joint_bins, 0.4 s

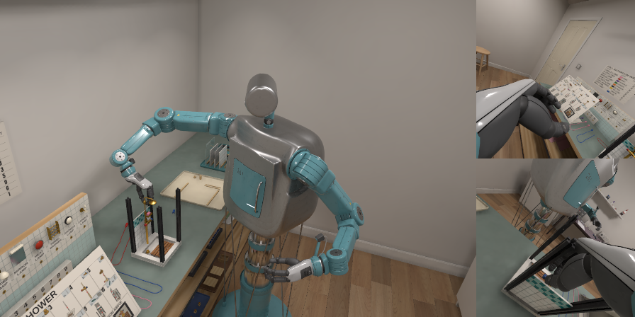R joints 93 55 -115 74 138 -79 -117, 416 -334 229, -1 6 -100, -50 86 6, 9, tips 15 35 125, 21 59 125, 4 59 125. L joints -41 12 43 126 108 -57 5, 268 315 281, 36 -90 -26, -93 -38 0, 31, tips 15 -23 125, 21 -70 125, 4 -70 125. Torso joints 423. Base. Camera 926 907 1125, -57 -69 -46, -79 61 6

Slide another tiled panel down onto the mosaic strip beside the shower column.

147 135 133 137 128 110 143 24 128 128 128 128 128 128 128 128 128 128 128 128 128 128 128 128 83 128 128 128 128 128 128 128 128 128 128 128 128 128
